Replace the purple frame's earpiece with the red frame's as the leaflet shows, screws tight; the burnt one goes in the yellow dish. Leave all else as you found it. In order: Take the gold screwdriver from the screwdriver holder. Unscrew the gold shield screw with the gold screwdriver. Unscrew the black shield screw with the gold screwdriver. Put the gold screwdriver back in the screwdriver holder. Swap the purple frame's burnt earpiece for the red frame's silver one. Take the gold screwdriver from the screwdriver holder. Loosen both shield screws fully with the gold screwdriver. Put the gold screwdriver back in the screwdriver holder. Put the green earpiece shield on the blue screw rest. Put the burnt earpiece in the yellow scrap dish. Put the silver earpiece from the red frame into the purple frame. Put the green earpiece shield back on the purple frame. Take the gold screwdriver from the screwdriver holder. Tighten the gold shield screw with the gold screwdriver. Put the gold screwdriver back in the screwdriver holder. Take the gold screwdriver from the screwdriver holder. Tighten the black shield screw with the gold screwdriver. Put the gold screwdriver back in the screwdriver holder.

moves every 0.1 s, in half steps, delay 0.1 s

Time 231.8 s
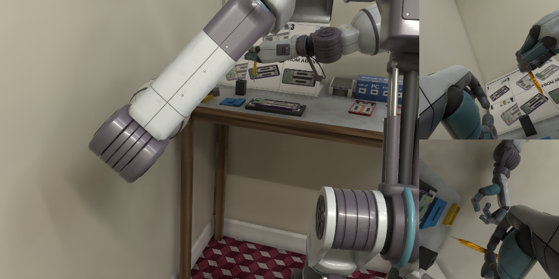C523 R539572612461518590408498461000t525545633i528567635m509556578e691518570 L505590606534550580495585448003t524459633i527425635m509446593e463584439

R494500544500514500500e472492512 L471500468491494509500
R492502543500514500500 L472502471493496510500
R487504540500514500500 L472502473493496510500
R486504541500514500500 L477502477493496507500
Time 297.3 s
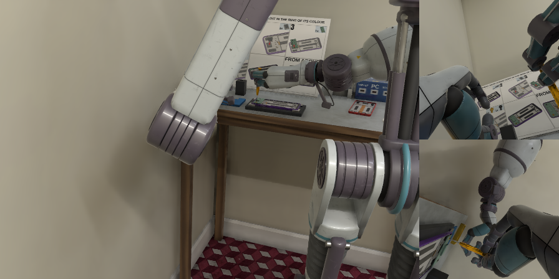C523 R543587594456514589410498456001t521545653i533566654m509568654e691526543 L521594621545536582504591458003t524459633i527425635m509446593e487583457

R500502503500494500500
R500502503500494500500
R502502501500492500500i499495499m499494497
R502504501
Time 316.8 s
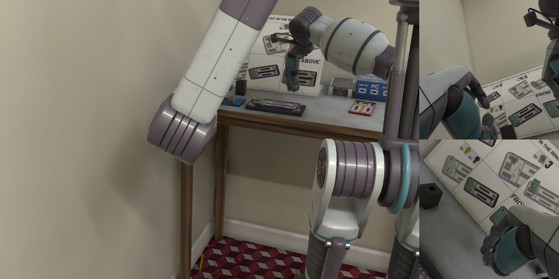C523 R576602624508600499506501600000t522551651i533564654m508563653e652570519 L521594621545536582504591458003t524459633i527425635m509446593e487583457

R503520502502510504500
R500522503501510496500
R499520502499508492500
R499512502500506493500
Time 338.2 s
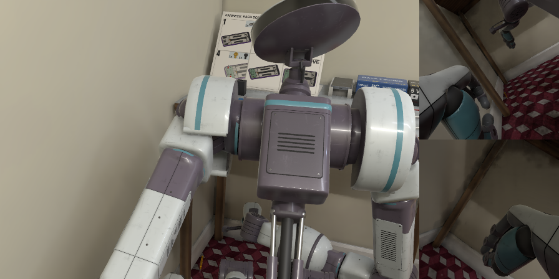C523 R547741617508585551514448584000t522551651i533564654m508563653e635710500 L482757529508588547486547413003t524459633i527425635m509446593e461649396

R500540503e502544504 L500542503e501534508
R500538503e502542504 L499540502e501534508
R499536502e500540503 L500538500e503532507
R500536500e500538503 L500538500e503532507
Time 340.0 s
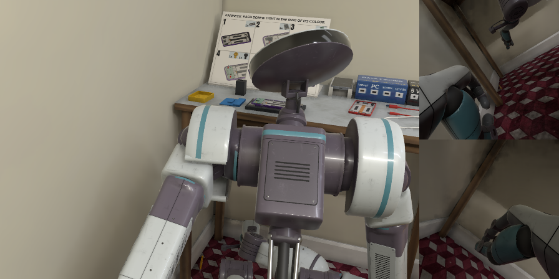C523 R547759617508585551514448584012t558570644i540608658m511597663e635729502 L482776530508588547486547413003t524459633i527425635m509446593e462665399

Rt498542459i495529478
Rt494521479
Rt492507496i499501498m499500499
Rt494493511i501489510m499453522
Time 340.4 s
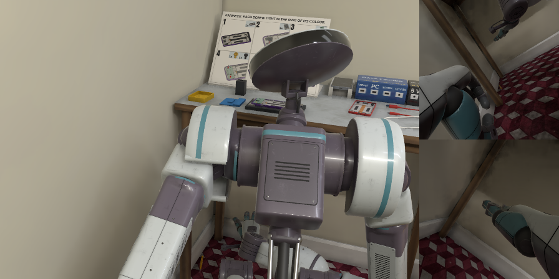C523 R547759617508585551514448584031t578626592i538672625m507682634e635729502 L482776530508588547486547413003t524459633i527425635m509446593e462665399

Rt488484519i503477518m500390506
Rt480476520i503472519m501378452
Rt475478513m501422430
Rt480488505i501489506m501477449
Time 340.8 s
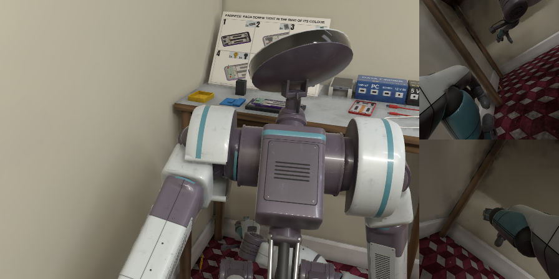C523 R547760617508585551514448584000t564611611i540651642m507571637e635729502 L482776530508588547486547413003t524459633i527425635m509446593e462665399

Rt491493502i499492504
Rt497496502i499494503m500500492
Rm500501494
Rt499498501 B507499500
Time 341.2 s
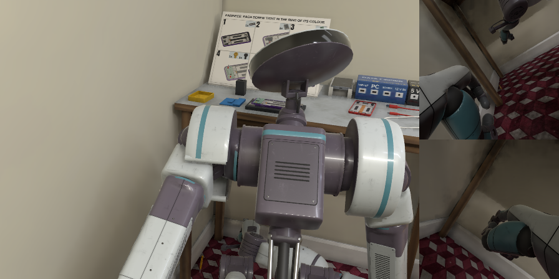C523 R547759617508585551514448584000t545598616i540637649m508549585e635729502 L482776530508588547486547413003t524459633i527425635m509446593e462665399

Rt500499500m500501498 B521497500
L500502500500500500500 B537495500
B548494500
B550493500
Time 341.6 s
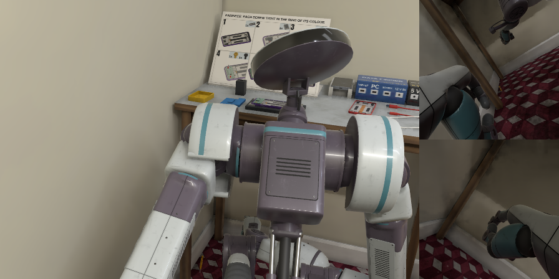C523 R549759625508585552514448584000t545596617i540636649m508550580e638729510 L484776537508588547486548413003t524459633i527425635m509446593e465665407

B544494500
B531496499
B514498499
L500498500
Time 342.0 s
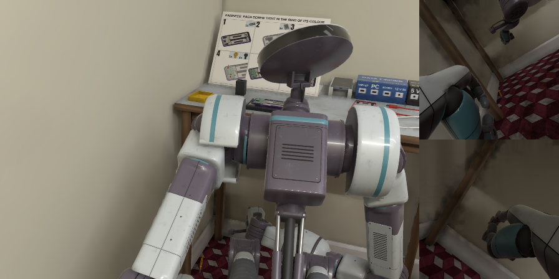C523 R555760643508586551514448584000t545596617i540636649m508550580e643729528 L490776556508588547486547413003t524459633i527425635m509446593e470665425

hold
hold
hold
hold
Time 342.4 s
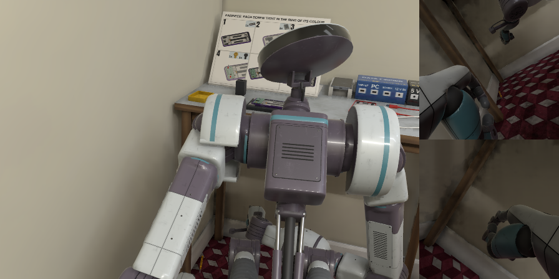C523 R555759643508585551514448584000t545596617i540636649m508550580e644729528 L490776556508588547486548413003t524459633i527425635m509446593e470665425

hold
R489512495496492499500
R478524490491484499500
R474532489490480498500
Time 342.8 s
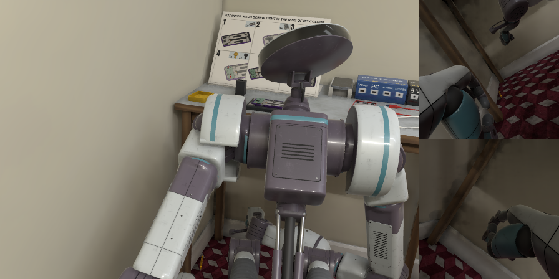C523 R554761643507586550511450586000t545596617i540636649m508550580e644729528 L490776556508588547486548413003t524459633i527425635m509446593e470665425

R471536489490478498500
R469540493488478499500e516492523
R466542493487476498500
R465542495487474498500
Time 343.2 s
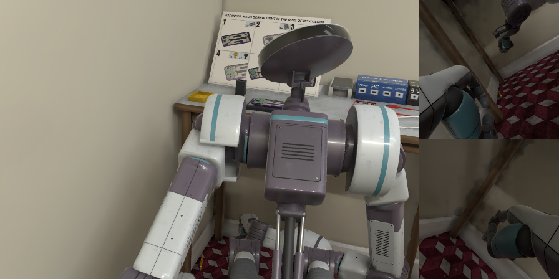C523 R547769641501590543496457590000t545596617i540636649m508550580e646728531 L490776556508588547486548413003t524459633i527425635m509446593e470665425

R465544495487474498500
R462546498488476499500e504490537
R460550501486476500500
R461550504486476500500
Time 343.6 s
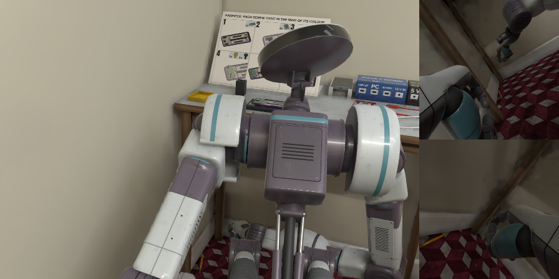C523 R538780639496594535478465591000t545596617i540636649m508550580e647726538 L490776556508588547486548413003t524459633i527425635m509446593e470665425

R462548505488478499500
R463550508490480500500e486490544
R463552511490482500500
R466550513490482500500
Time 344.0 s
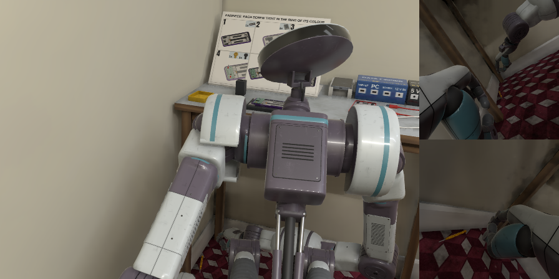C523 R530791641493596526464473589000t545596617i540636649m508550580e644724547 L490776556508588547486548413003t524459633i527425635m509446593e470665425

R465548515491482499500
R467548519491484499500
R471546521493488500500e471488545
R473542521493490500500
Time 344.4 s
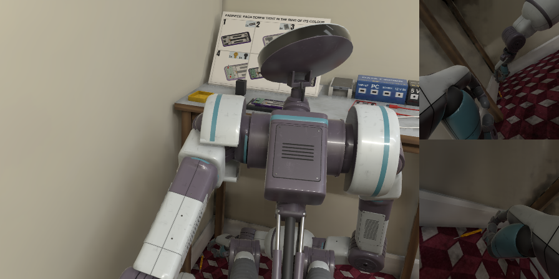C523 R522802644492598519453479586000t545596617i540636649m508550580e638722556 L490776556508588547486548413003t524459633i527425635m509446593e470665425

R476536520493490500500
R478532521496490499500
R479528520497492500500
R488516511
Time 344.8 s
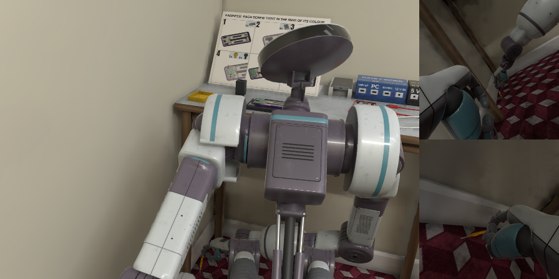C523 R517810648491598515446483583000t545596617i540636649m508550580e631720565 L490776556508588547486548413003t524459633i527425635m509446593e470665425

hold
hold
R502500501
R499502502
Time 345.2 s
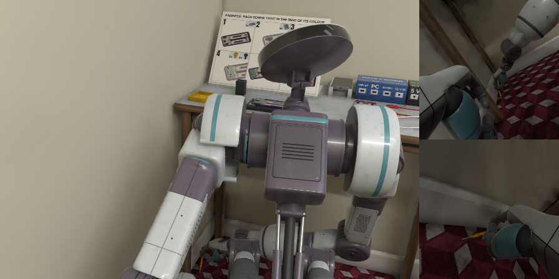C523 R516811649491599514446483582000t545596617i540636649m508550580e629719566 L490776556508588547486548413003t524459633i527425635m509446593e470665425

R492512501
R484520501
R486526500
R490526500
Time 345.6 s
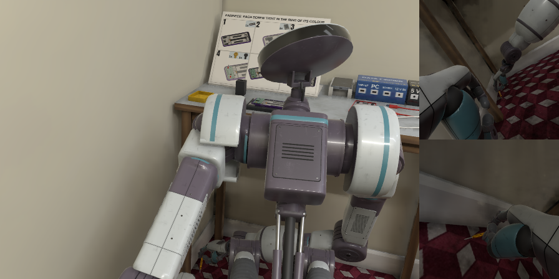C523 R514814649491599514446483582000t545596617i540636649m508550580e626720566 L490776556508588547486548413003t524459633i527425635m509446593e470665425

R494524501
R497520500500500500500
R500514500
R503510500e498498503
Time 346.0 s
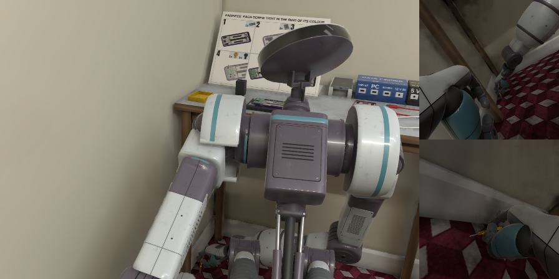C523 R513819649491599514446483582000t545596617i540636649m508550580e622721565 L490776556508588547486548413003t524459633i527425635m509446593e470665425

R506506499
R508502499
R510500500
R511500498
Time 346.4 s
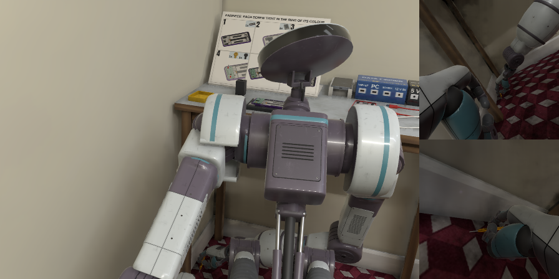C523 R514820649491599514446483582000t545596617i540636649m508550580e622721565 L490776556508588547486548413003t524459633i527425635m509446593e470665425

R511500498
R514500498
R516500499
R516500499
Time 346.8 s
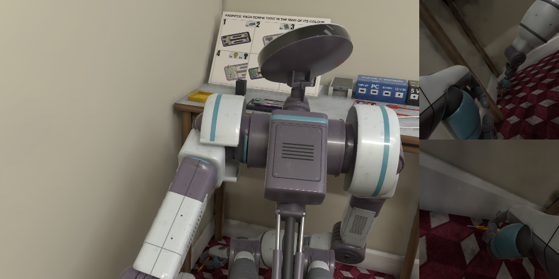C523 R517820649491599514446483582000t545596617i540636649m508550580e624721565 L490776556508588547486548413003t524459633i527425635m509446593e470665425

R516498499
R516498499
R516500499
R516502499
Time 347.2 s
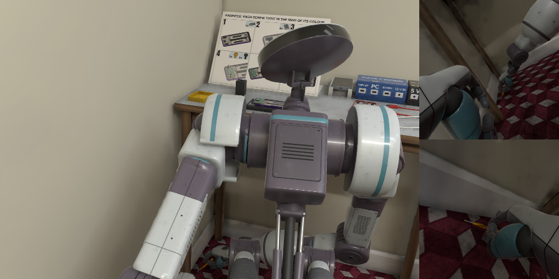C523 R521819648491599514446483582000t545596617i540636649m508550580e628721564 L490776556508588547486548413003t524459633i527425635m509446593e470665425

R517502497
R514500498
R511500498
R508500499
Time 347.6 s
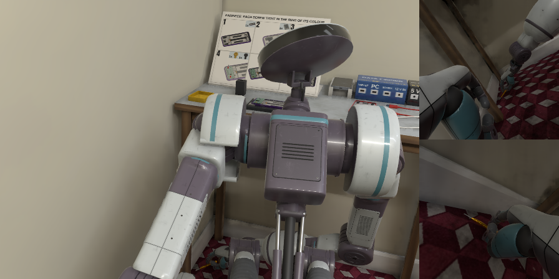C523 R524819648491599514446483582000t545596617i540636649m508550580e631721563 L490776556508588547486548413003t524459633i527425635m509446593e470665425

R506500499
hold
hold
R500490500
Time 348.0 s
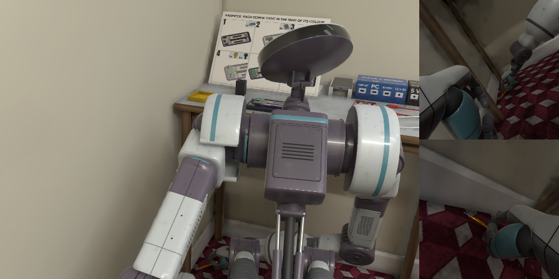C523 R525819648491599514446483582000t545596617i540636649m508550580e632721563 L490776556508588547486548413003t524459633i527425635m509446593e470665425

R500478500e514492512
R497472500
R496470502
R494468508497500498500
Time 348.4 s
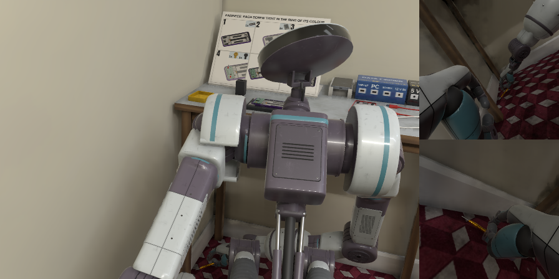C523 R524815648491599514446483582000t545596617i540636649m508550580e634720564 L490776556508588547486548413003t524459633i527425635m509446593e470665425

R499470516495502497500
R498468520492502497500
R497468525489504495500
R495470531489504492500
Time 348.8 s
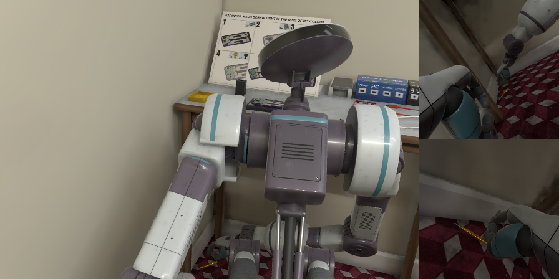C523 R524808651493599510446487584000t545596617i540636649m508550580e635717569 L490776556508588547486548413003t524459633i527425635m509446593e470665425

R494476533489504492500e486472551
R497480532487504494500
R498484528487504494500
R499490516
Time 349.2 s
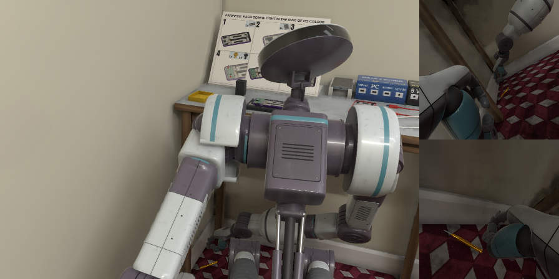C523 R523803657498600502449498586000t545596617i540636649m508550580e633711579 L490776556508588547486548413003t524459633i527425635m509446593e470665425

hold
hold
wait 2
Rt499492510i497499501m500500501
Rt496470527i491498502m500501504
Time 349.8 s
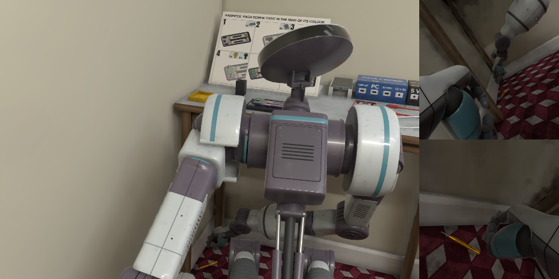C523 R523802659499600500449500586000t545596617i540636649m508550580e631709582 L490776556508588547486548413003t524459633i527425635m509446593e470665425

Rt489426538i487495503m501501507
Rt483416527i490491504m501503510
Rt485431509i492495501m501503509
Rt487461497i494498500m500503506
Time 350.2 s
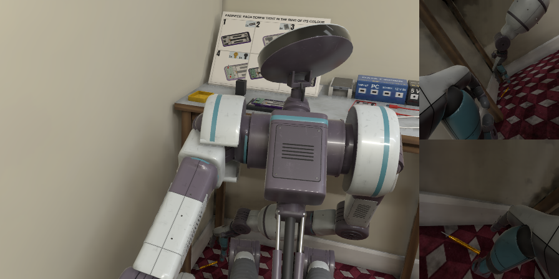C523 R523802659499600500449500586052t532519657i527630653m509552589e631709582 L490776556508588547486548413003t524459633i527425635m509446593e470665425

Rt493478495
Rt496488497
Rt498493498
Rt499504501i500498501
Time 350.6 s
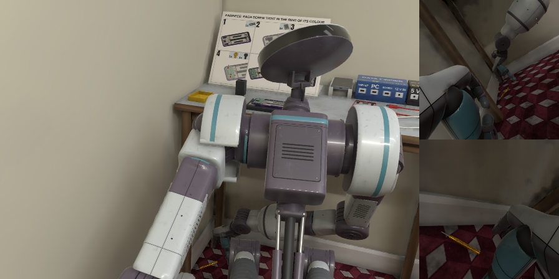C523 R523802659499600500449500586082t522488652i522626654m508554593e631709582 L490776556508588547486548413003t524459633i527425635m509446593e470665425

R499502502t499510501i499494501
R496502502t500513501i500491501
R496502502t500512500i500490500
R498504503t500510500i500491500
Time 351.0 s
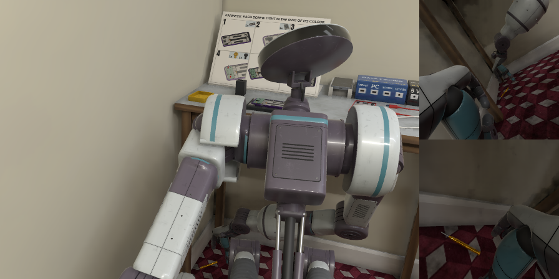C523 R523803659499600500449500586066t522499654i521618655m508554593e631710582 L490776556508588547486548413003t524459633i527425635m509446593e470665425

R498506503t500510500i500491500
R496506502t500509498i500490498
R494506501t501510491i500490494
R494506501t502510486i501491489
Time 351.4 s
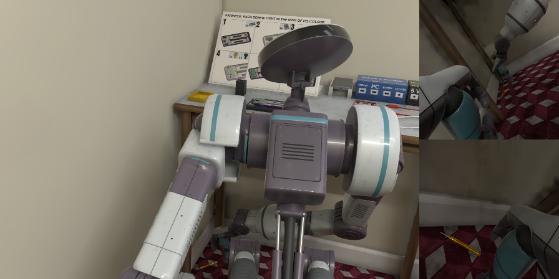C523 R522804660499600500449500586047t522512652i522604654m508554593e629710582 L490776556508588547486548413003t524459633i527425635m509446593e470665425

R493508503t502510482i502492485
R493510503i502492487
R493510503t500507494i502491492
R493510503t500508499i502490497
